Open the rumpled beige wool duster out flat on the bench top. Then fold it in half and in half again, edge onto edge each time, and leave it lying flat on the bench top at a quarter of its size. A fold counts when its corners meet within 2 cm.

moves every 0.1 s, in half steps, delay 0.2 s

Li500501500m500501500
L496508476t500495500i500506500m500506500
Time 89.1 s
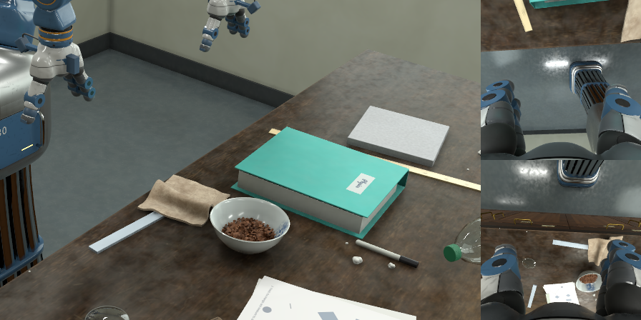C530 R434667584500600500554500584115t500428616i515570617m485570617e366584609 L510669691500600500446500416114t500572616i515429617m485429617e442593722

L489524438t500488500i500512500m500512500
L485534414t500488500i500511500m500511500
L484536407t500490499i500511499m500511499
L483534408t500490499i500511499m500511499
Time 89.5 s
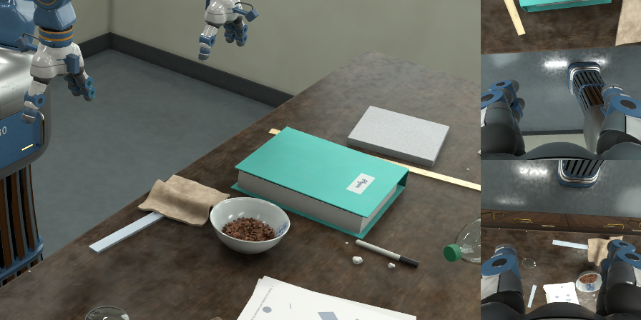C530 R434667584500600500554500584115t500428616i515570617m485570617e366584609 L508674680500600500446500416100t500562617i515440618m485440618e444595716

L482534410t500489500i500511500m500511500
L482534410t500488500i500512500m500512500
L485534409t500488500i500512500m500512500
L485534409t500488500i500512500m500512500
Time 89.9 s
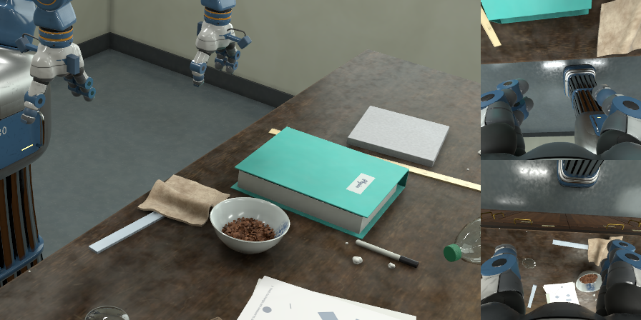C530 R434667584500600500554500584115t500428616i515570617m485570617e366584609 L504682659500600500446500416076t500550616i515452617m485452617e447600704

L484534411t500488500i500512500m500512500
L482534410t500488500i500511500m500511500
R497498501 L482534410t500495499i500504499m500504499
L484534411t500498500i500502500m500502500
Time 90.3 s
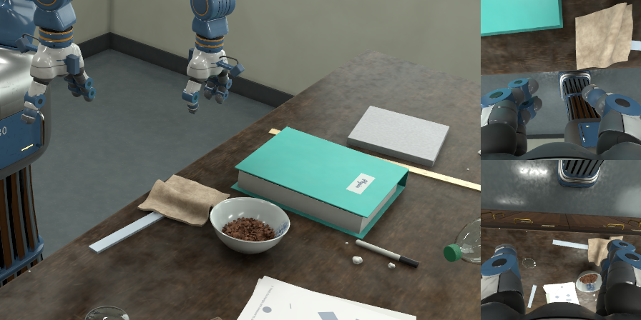C530 R434667584500600500554500584115t500428616i515570617m485570617e366584609 L501689639500600500446500416049t500537616i515465617m485465617e449609690

L484534411t500497500i500502500m500502500
L484536411t500492498i500506499m500506499
L484536411t500498500i500502500m500502500
L486524434498498499500t500497499i500503499m500503499
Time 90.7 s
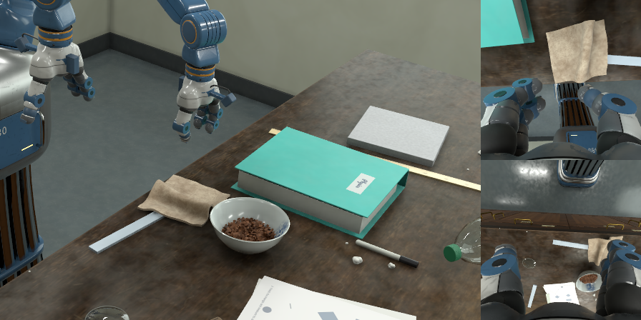C530 R433667584500600500554500584115t500428616i515570617m485570617e366584609 L497697619500600500446500416041t500532616i515468617m485468617e448622675

L493510472t500502501i500500501m500500501
hold
hold
hold
